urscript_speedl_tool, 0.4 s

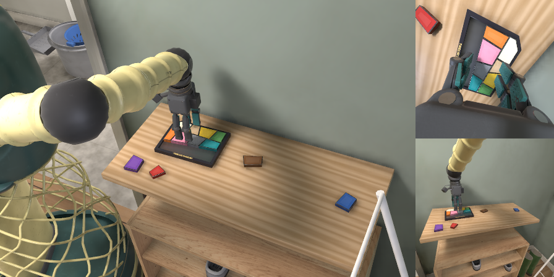R -160 1011 1061, 1 100 0, 32 0 95, 58. Base. Camera 1076, -7 71 70, 100 10 0

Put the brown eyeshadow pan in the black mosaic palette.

speedl(in_tool([-0.185, -0.034, -0.032, 0.00, 0.01, -0.13]), a=5)
rq_move(141)
set_base([0.000, 0.000, 0.000])
